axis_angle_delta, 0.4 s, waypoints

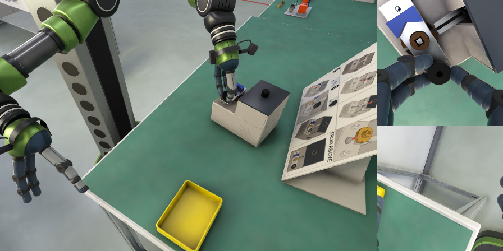R 161 -571 95, 42 -42 -80, -90 -13 -41, 126, tips 0 -75 146, 12 74 147, -12 74 147. L 465 -205 116, 16 -8 -98, 42 -89 14, 18, tips 0 19 145, 12 -16 146, -12 -16 145. Base. Camera 479 -709 522, -16 65 -74, 97 24 0

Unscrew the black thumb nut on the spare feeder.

right position: 0.0 0.0 0.0; rotation: -0.89 -0.45 -0.05 0.1
left position: 0.0 -0.2 0.0; rotation: -0.26 0.03 0.97 8.4; gripper: 0.3; thumb: 0.0 -0.9 -0.3; index: 0.0 0.5 -0.2; middle: 0.0 0.5 -0.1
base: 0.0 0.0 0.0
